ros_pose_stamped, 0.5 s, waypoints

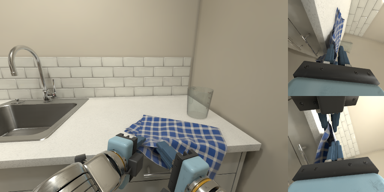R 56 382 960, -34 94 4, 15 2 99, 2. L -6 404 959, 46 84 -28, 13 24 96, 17. Camera -22 94 1201, 9 95 -29, 100 -9 0
right_pose: {position: {x: 0.0563, y: 0.3817, z: 0.9604}, orientation: {x: 0.072, y: -0.691, z: -0.697, w: 0.177}}
right_gripper: {position: 0.0019}
left_pose: {position: {x: -0.0064, y: 0.4043, z: 0.9591}, orientation: {x: 0.199, y: 0.774, z: 0.582, w: 0.151}}
left_gripper: {position: 0.0173}

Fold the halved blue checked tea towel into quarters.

right_pose: {position: {x: 0.0559, y: 0.3817, z: 0.9604}, orientation: {x: 0.072, y: -0.691, z: -0.697, w: 0.177}}
right_gripper: {position: 0.0000}
left_pose: {position: {x: -0.0059, y: 0.4051, z: 0.9625}, orientation: {x: 0.196, y: 0.774, z: 0.584, w: 0.148}}
left_gripper: {position: 0.0224}
